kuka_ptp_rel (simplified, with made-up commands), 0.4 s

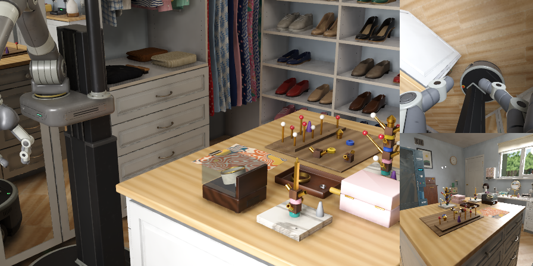R joints -47 33 -5 89 -5 74 67, 440 436 195, -18 9 -98, 60 -78 -18, 44, tips 0 -35 176, 30 122 159, 0 32 178, -30 125 157. Torso joints 850. Base. Camera 1097 1929 823, -65 -68 -34, -72 70 -2

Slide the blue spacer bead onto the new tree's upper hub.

PTP_REL {A1 0.07, A2 -0.01, A3 0.00, A4 0.02, A5 0.02, A6 0.01, A7 -0.08}
GRIP(43.2)
SET_base({forward -79.9, left 5.7, turn_left -8.62})
